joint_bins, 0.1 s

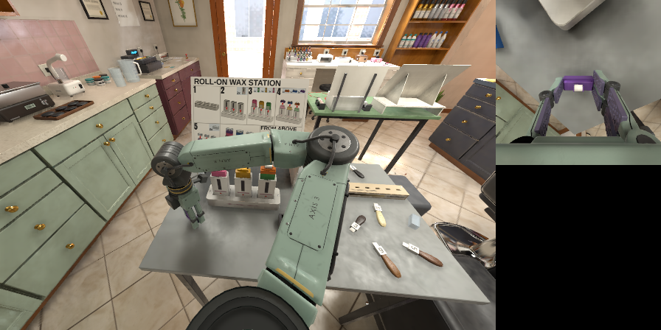R joints 36 107 -87 127 -74 82 130, 557 187 42, 0 0 -100, -63 -78 0, 49. Torso joints 619. Base. Camera 241 0 538, 76 0 -65, 0 -100 0

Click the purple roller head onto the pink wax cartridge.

129 130 133 127 133 131 127 84 128 128 128 128
